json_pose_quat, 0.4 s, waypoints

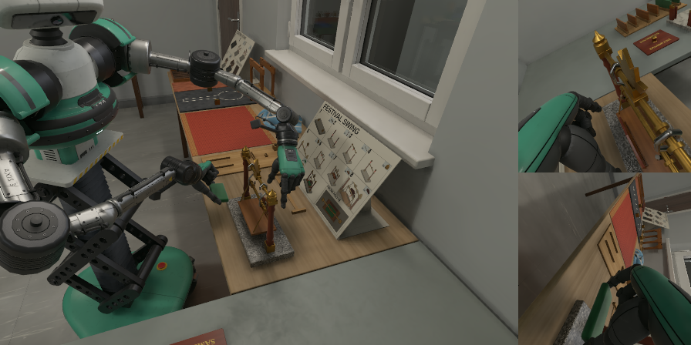R 399 36 93, 53 24 -82, -43 90 -1, 60, tips 15 -4 125, 15 97 126, 6 45 62, -10 43 56, -22 42 51. L 595 15 132, -24 -11 -97, -45 89 1, 71, tips 15 12 123, 15 -105 124, 6 -44 74, -10 -40 66, -21 -40 59. Base. Camera 643 -688 697, -12 81 -58, 99 15 1
{"right": {"position": [0.399, 0.036, 0.093], "rotation": [0.297, -0.214, 0.929, 0.061], "gripper": 0.060, "thumb": [0.015, -0.004, 0.125], "index": [0.015, 0.097, 0.126], "middle": [0.006, 0.045, 0.062], "ring": [-0.010, 0.043, 0.056], "little": [-0.022, 0.042, 0.051]}, "left": {"position": [0.595, 0.015, 0.132], "rotation": [0.128, 0.229, -0.965, 0.025], "gripper": 0.071, "thumb": [0.015, 0.012, 0.123], "index": [0.015, -0.105, 0.124], "middle": [0.006, -0.044, 0.074], "ring": [-0.010, -0.040, 0.066], "little": [-0.021, -0.040, 0.059]}, "base": [0.000, 0.000, 0.000]}

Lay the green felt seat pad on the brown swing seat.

{"right": {"position": [0.450, -0.048, 0.096], "rotation": [0.333, -0.221, 0.913, 0.085], "gripper": 0.045, "thumb": [0.016, 0.008, 0.126], "index": [0.015, 0.087, 0.127], "ring": [-0.010, 0.044, 0.055], "little": [-0.021, 0.041, 0.051]}, "left": {"gripper": 0.072, "index": [0.015, -0.106, 0.124], "middle": [0.006, -0.044, 0.073], "little": [-0.022, -0.040, 0.058]}}
